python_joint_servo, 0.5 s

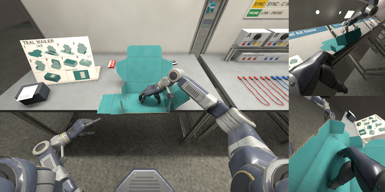R joints 28 63 -70 75 86 -73 -48, 520 -36 875, 1 2 -100, 9 100 2, 96, tips 15 -9 122, 21 104 125, 4 106 125, -13 106 122, -28 104 102. L joints 107 10 -58 78 95 -98 -97, 392 292 803, 52 -57 -64, -43 47 -77, 70, tips 15 12 123, 16 -102 125, 6 -44 75, -10 -40 66, -22 -39 60. Torso joints 540. Base. Head 0 49. Camera 109 0 1399, 66 0 -75, 0 -100 0
right.servo_j([0.496, 1.100, -1.228, 1.306, 1.498, -1.269, -0.844])
right.gripper.move(0.096)
right.move_thumb(0.015, -0.009, 0.122)
right.move_index(0.021, 0.104, 0.125)
right.move_middle(0.004, 0.106, 0.125)
right.move_ring(-0.013, 0.106, 0.122)
right.move_little(-0.028, 0.104, 0.102)
left.servo_j([1.862, 0.171, -1.008, 1.364, 1.652, -1.702, -1.694])
left.gripper.move(0.070)
left.move_thumb(0.015, 0.012, 0.123)
left.move_index(0.016, -0.102, 0.125)
left.move_middle(0.006, -0.044, 0.075)
left.move_ring(-0.010, -0.040, 0.066)
left.move_little(-0.022, -0.039, 0.060)
torso.move(0.540)
base.move(0.000, 0.000, 0.000)
head.move(0.001, 0.850)

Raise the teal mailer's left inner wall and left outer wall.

right.servo_j([0.485, 1.098, -1.239, 1.290, 1.491, -1.273, -0.845])
right.move_thumb(0.016, -0.008, 0.123)
right.move_index(0.021, 0.106, 0.124)
right.move_middle(0.003, 0.106, 0.127)
right.move_little(-0.028, 0.105, 0.102)
left.servo_j([1.802, 0.131, -0.968, 1.395, 1.622, -1.640, -1.676])
left.move_index(0.016, -0.105, 0.123)
left.move_middle(0.006, -0.043, 0.075)
head.move(-0.001, 0.850)
